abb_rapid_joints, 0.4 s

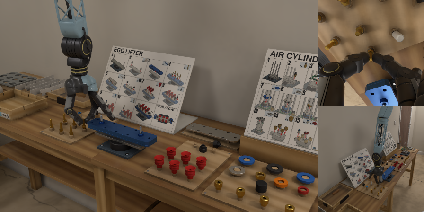R joints -20 78 -2 94 11 8 39, 633 195 839, 0 0 -100, 87 -50 0, 3, tips 0 -15 175, 30 107 170, 0 11 178, -30 103 173. Torso joints 867. Base. Camera -279 -722 1381, 79 50 -36, 53 -85 -1
MoveAbsJ [-20.2,78.2,-1.7,93.8,11.5,8.0,38.5], vmax, fine, tool0;
g_MoveTo 3.1;
Set_thumb [0.0,-15.1,175.3];
Set_index [30.3,107.2,170.2];
Set_middle [0.0,11.3,177.7];
Set_ring [-30.3,103.2,173.3];
Set_torso [867.3];
Set_base [0.0,0.0,0.0];

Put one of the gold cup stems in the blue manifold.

MoveAbsJ [-20.2,75.3,-1.7,96.5,11.5,8.3,38.4], vmax, fine, tool0;
g_MoveTo 0.0;
Set_thumb [0.0,-8.6,172.6];
Set_index [30.3,102.0,173.3];
Set_middle [0.0,0.6,172.8];
Set_ring [-30.3,107.4,170.6];
